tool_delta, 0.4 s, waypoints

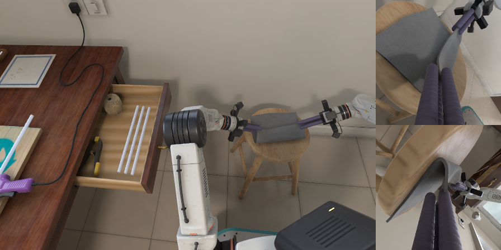R 437 969 625, -91 42 -5, 3 -5 -100, 9. L 242 969 615, 90 43 4, 40 -81 -43, 9. Camera 1460, -7 83 56, 100 8 0

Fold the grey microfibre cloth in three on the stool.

R509495504500500531496 L501489503500501470496
